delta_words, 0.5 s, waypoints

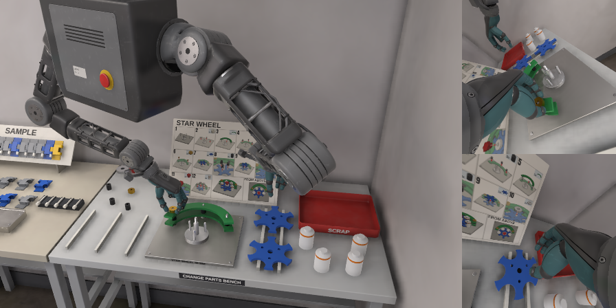R 146 730 1104, 0 100 0, 60 0 80, 40, tips 15 19 125, 24 74 125, 6 74 125, -10 40 66. L -206 793 1084, 0 100 -1, -100 0 9, 24, tips 15 -34 124, 23 -71 125, 6 -74 125, -10 -40 66. Base. Camera 860, 0 48 88, 100 0 0

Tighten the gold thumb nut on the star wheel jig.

Rt500500500i500500500m500501500r500500500 L right 5 down 1 away 6 cw 17 close 20t502478491i499512498m500511497r500500497 B500500500
